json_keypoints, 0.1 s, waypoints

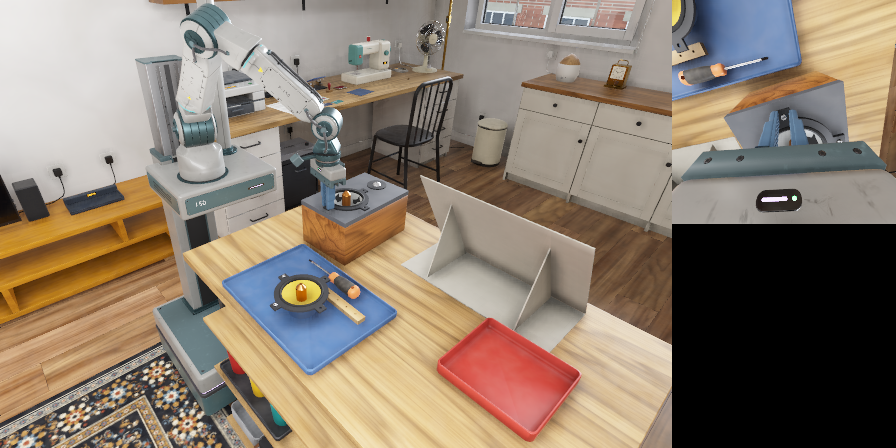R 529 175 157, 0 0 -100, -99 15 0, 14. Base. Camera 1314 -454 718, -65 54 -53, 64 77 0
{"arm": {"points": [528.4, 175.0, 277.4, 545.6, 172.0, 157.5, 511.5, 177.3, 157.4]}, "base": [0.0, 0.0, 0.000]}

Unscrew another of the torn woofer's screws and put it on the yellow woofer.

{"arm": {"points": [528.2, 175.6, 277.5, 536.9, 160.1, 157.6, 519.7, 190.0, 157.4]}, "base": [0.0, 0.0, -0.001]}
